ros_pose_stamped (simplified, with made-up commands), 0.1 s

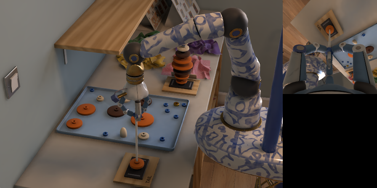R 407 255 258, 0 0 -100, 50 -87 0, 16, tips 0 -17 132, 14 6 131, -14 6 131. Base. Camera -33 1492 1184, 27 -80 -54, -95 -32 -1
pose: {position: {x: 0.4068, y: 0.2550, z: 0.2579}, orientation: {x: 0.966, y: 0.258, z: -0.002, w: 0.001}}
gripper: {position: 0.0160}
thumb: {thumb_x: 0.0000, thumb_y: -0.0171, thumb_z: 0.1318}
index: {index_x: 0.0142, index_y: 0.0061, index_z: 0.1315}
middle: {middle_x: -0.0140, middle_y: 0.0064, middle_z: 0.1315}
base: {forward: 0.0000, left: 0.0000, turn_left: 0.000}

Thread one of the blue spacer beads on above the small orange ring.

pose: {position: {x: 0.4069, y: 0.2552, z: 0.2567}, orientation: {x: 0.966, y: 0.258, z: -0.002, w: 0.001}}
gripper: {position: 0.0007}
thumb: {thumb_x: 0.0000, thumb_y: -0.0107, thumb_z: 0.1276}
index: {index_x: 0.0070, index_y: 0.0008, index_z: 0.1264}
middle: {middle_x: -0.0063, middle_y: 0.0011, middle_z: 0.1268}
